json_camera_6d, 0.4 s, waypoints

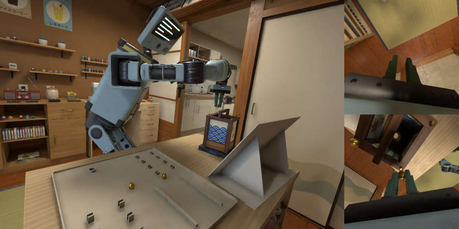R 280 -58 956, -9 98 19, -98 -6 -17, 17. L 67 -174 1523, -9 98 20, -3 -20 98, 20. Base. Camera 360, 9 -98 -19
{"right": {"position": [0.280, -0.058, 0.956], "rotation": [0.154, 0.200, -0.968, -0.984, -0.061, -0.169], "gripper": 0.017}, "left": {"position": [0.067, -0.174, 1.523], "rotation": [-0.996, -0.081, -0.049, -0.031, -0.200, 0.979], "gripper": 0.020}, "base": [0.000, 0.000, 0.000]}

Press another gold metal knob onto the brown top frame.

{"right": {"position": [0.279, -0.050, 0.955], "rotation": [0.154, 0.201, -0.967, -0.984, -0.062, -0.170], "gripper": 0.000}, "left": {"position": [0.067, -0.174, 1.523], "rotation": [-0.996, -0.081, -0.049, -0.032, -0.200, 0.979], "gripper": 0.020}, "base": [0.000, 0.000, 0.000]}
